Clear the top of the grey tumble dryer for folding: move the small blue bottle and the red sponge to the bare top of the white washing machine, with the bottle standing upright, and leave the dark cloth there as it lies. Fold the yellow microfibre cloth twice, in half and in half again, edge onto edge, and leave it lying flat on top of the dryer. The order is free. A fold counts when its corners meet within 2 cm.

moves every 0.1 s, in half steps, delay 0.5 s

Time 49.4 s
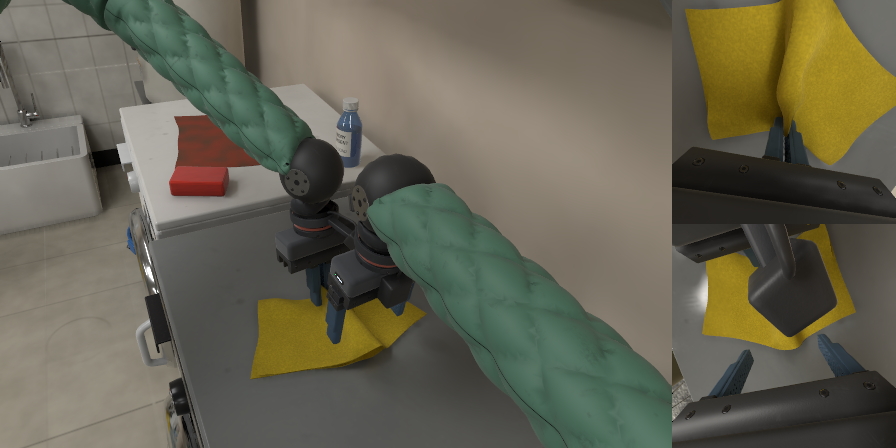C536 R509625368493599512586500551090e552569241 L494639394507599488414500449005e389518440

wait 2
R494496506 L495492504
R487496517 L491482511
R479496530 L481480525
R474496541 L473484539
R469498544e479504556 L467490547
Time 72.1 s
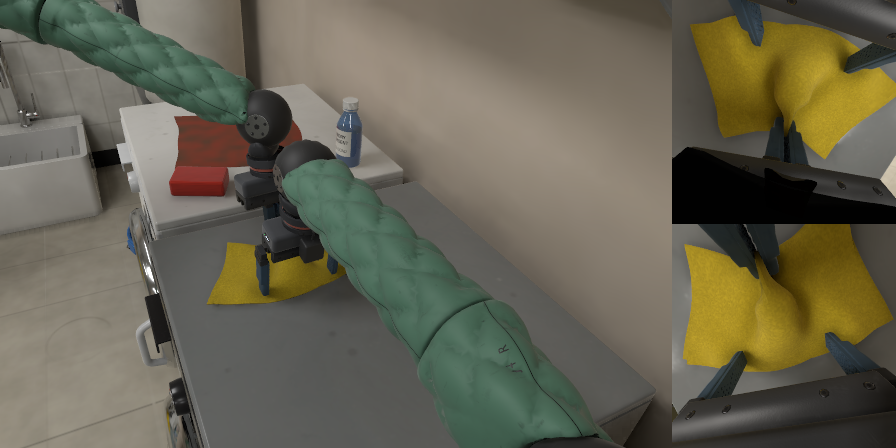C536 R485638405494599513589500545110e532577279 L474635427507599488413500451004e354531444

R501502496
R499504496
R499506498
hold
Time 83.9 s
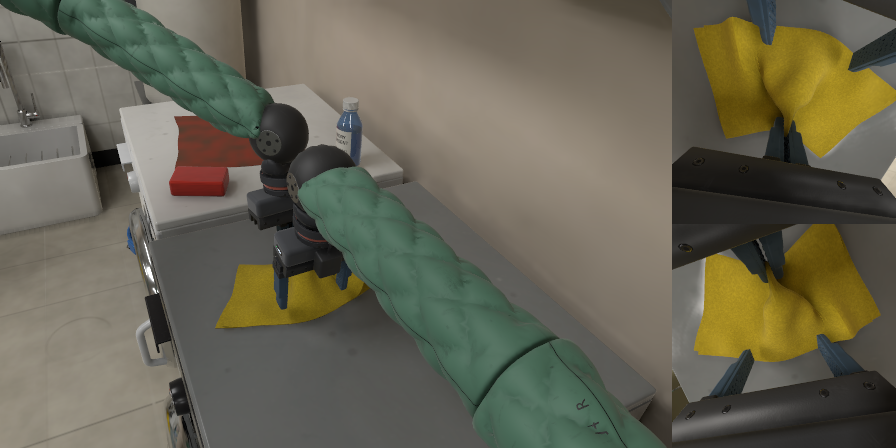C536 R491633391494599513590500545085e541575266 L481635413507599488413501451004e366525443

hold
hold
R499498496
R499500496
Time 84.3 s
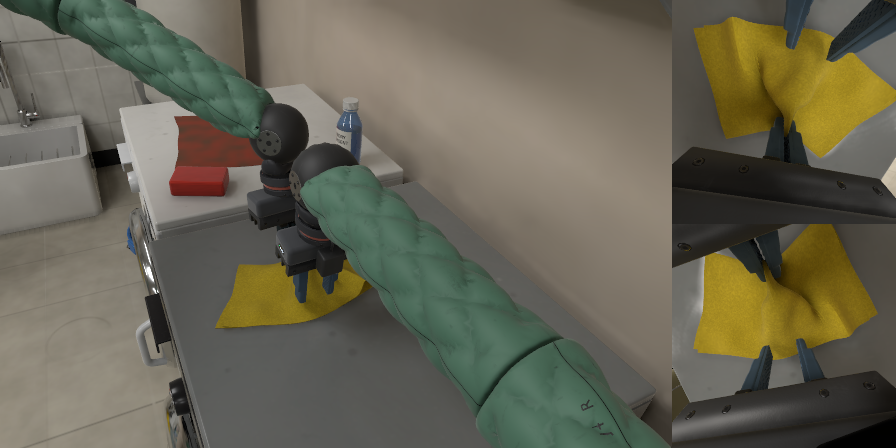C536 R491633391494599512590500545034e541575266 L481635413507599488413500451004e366525443

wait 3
R499504498
R499512498
R497516499500502500500e492512509
R497516499e492512509 L497496499
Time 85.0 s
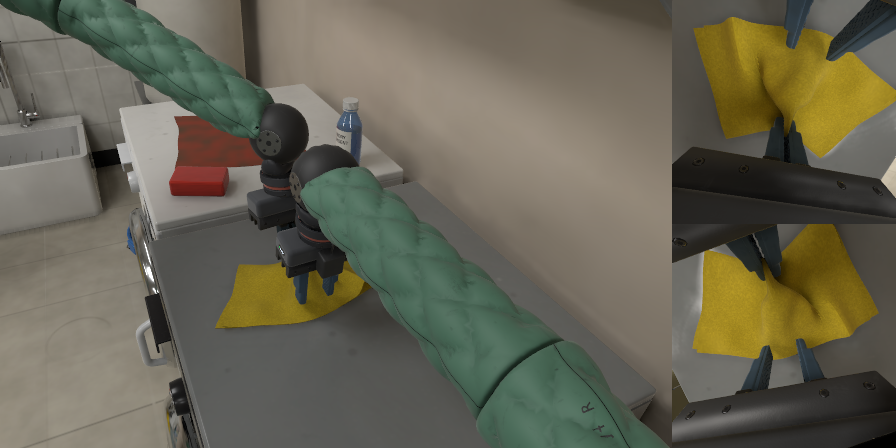C536 R491633391494599512590500545034e541576266 L481635413507599488413500451004e366525443

R492508509e487510519 L492496509
R488500521e482508529 L488496521500502500500
R482494534e476506540 L482496534500504500500
R477496539e470508548 L477496539500504500500
R476496542e468506549 L478496541500504500500
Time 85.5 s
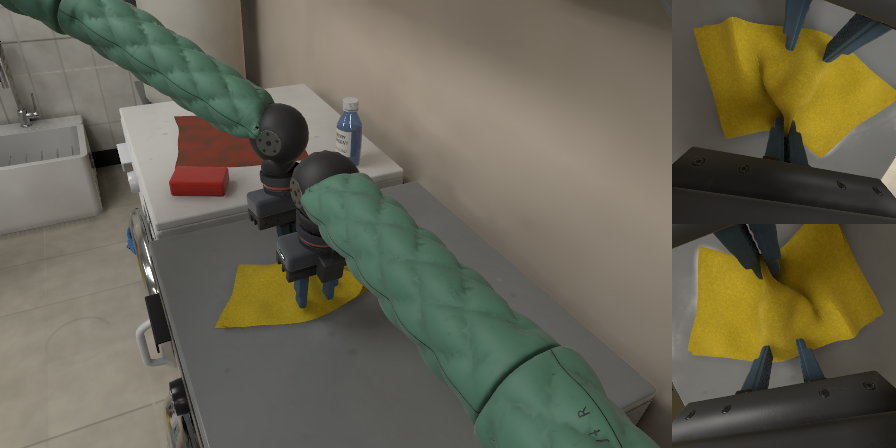C536 R491637391494599512590500544034e541577266 L481635413507599488413500451004e366524444

R480496541e467508547 L478496541
R482496536502502499500e470508542 L482496534503504501500
R487498523e476508534 L485498524
R491496511e483502525 L492496513
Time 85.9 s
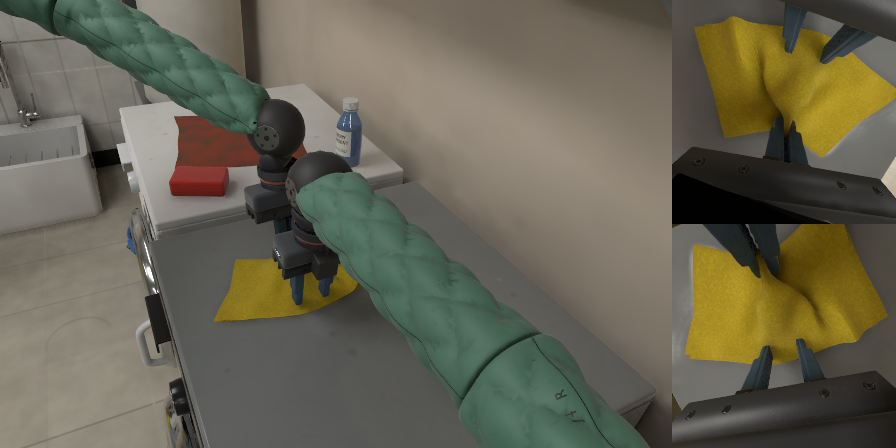C536 R488638397494599512590500544034e537577273 L478635419507599487412500453004e359528444

Re489502517 L495496504500500500500
R499496498
hold
R499496498500500500526 L499496496
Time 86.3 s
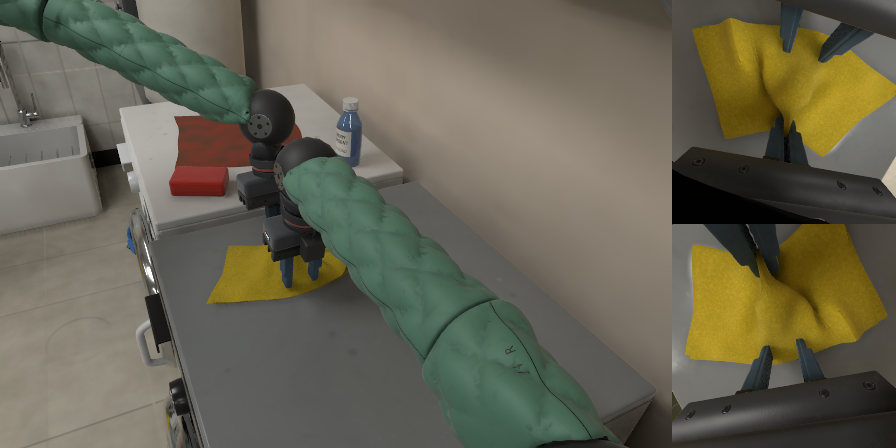C536 R484638406494599513590500543034e532577280 L475635428506599488410500456004e354531444

R499492498
R497490499500500500540 L499494498
R497490499500500500537
R497492503500500500526
